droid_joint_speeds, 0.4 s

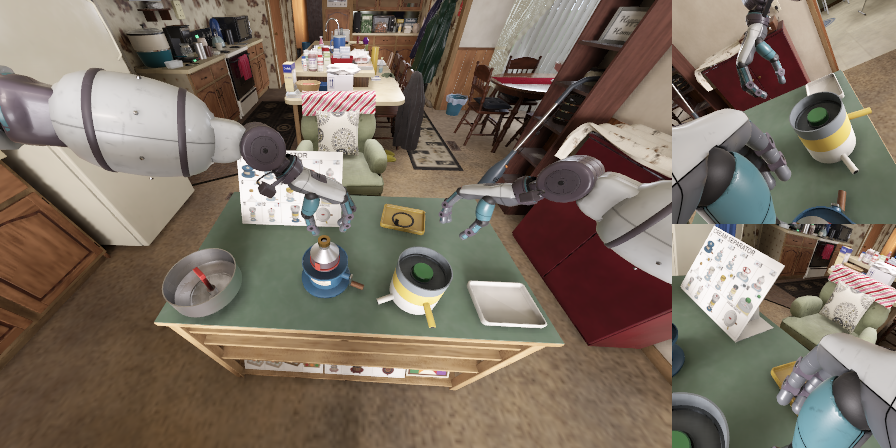R joints 58 73 -39 112 85 -55 11, 642 -341 1004, -9 22 -97, 91 41 1, 49, tips 21 23 153, 30 93 155, 6 93 155. L joints 131 43 -119 116 111 -33 -16, 596 19 1045, -4 -4 -100, -24 97 -3, 50, tips 22 -23 154, 30 -93 155, 5 -93 154. Torso joints 492. Base. Head 0 45. Camera 190 1 1460, 71 0 -71, 0 -100 0

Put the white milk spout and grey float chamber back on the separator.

[-0.18, 0.15, 0.01, 0.02, 0.14, 0.25, 0.10, 0.58, 0.000, 0.000, 0.000, 0.000, 0.000, 0.000, 0.000, 0.000, 0.000, 0.19, -0.06, -0.20, 0.26, -1.06, 0.18, 1.71, 0.58, 0.000, 0.000, 0.000, 0.000, 0.000, 0.000, 0.000, 0.000, 0.000, 0.000, 0.000, 0.000, 0.000, 0.00, 0.00]
